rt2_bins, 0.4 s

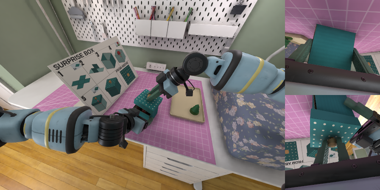R 551 -70 142, 8 64 -77, -98 18 5, 21. L 517 -30 50, 62 -49 -62, 62 78 0, 90. Base. Camera 241 -8 465, 70 -6 -71, -9 -100 0

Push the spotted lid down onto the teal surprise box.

0 126 138 121 121 127 128 254 128 128 128 128 128 128 46 128 128 128
